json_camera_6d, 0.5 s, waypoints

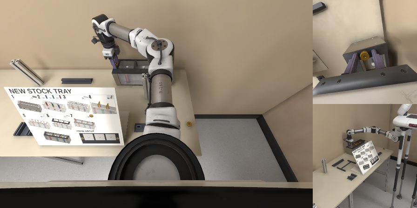R -250 -246 738, 0 54 84, 7 -84 54, 40. Base. Head 0 57. Camera 613, 0 -54 -84
{"arm": {"position": [-0.250, -0.246, 0.738], "rotation": [-0.998, -0.058, 0.036, 0.069, -0.840, 0.539], "gripper": 0.040}, "base": [0.000, 0.000, 0.000], "head": [0.000, 1.001]}

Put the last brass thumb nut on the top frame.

{"arm": {"position": [-0.243, -0.261, 0.704], "rotation": [-0.998, -0.054, 0.033, 0.063, -0.840, 0.539], "gripper": 0.040}, "base": [0.000, 0.000, 0.000], "head": [0.001, 1.000]}
